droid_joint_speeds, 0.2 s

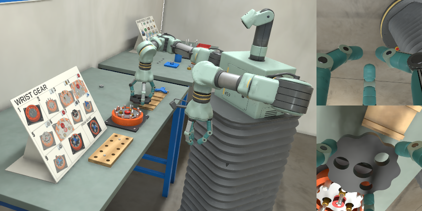R joints 100 78 -96 127 -123 113 66, 352 -377 77, -1 -1 -100, -60 80 0, 97, tips 0 -54 147, 41 23 146, -59 34 146. L joints 113 40 -103 121 -104 100 -53, 409 165 141, 0 0 -100, -16 -99 0, 21, tips 0 18 146, 16 -9 147, -16 -9 147. Torso joints 315. Base. Camera 1030 954 676, -46 -80 -39, -88 46 11

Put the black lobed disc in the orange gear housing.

[0.22, -0.38, 0.07, -0.26, 0.14, 0.24, 1.55, 0.42, 0.000, 0.000, 0.000, 0.000, 0.000, 0.000, 0.000, 0.000, 0.000, 0.01, -0.01, 0.00, -0.02, 0.02, 0.01, -0.02, 0.85, 0.000, 0.000, 0.000, 0.000, 0.000, 0.000, 0.000, 0.000, 0.000, -0.009, 0.000, 0.000, 0.00]
